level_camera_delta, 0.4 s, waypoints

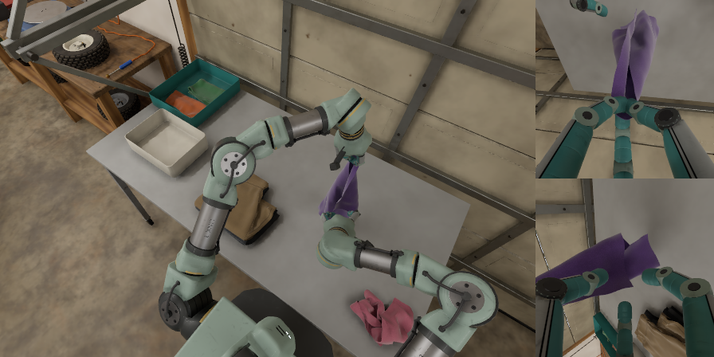R 234 875 431, 31 67 67, -73 62 -29, 44, tips 0 -30 146, 26 16 146, -26 15 147. L 248 691 536, 30 94 16, -95 28 13, 0, tips 0 7 148, 7 1 148, -6 -7 149. Base. Camera 1959, 0 83 56, 100 0 0

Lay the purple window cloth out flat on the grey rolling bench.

R472507522502507494499i500500500m500500500 L499500500500500500502t500488494i484505491m516512490 B500500500
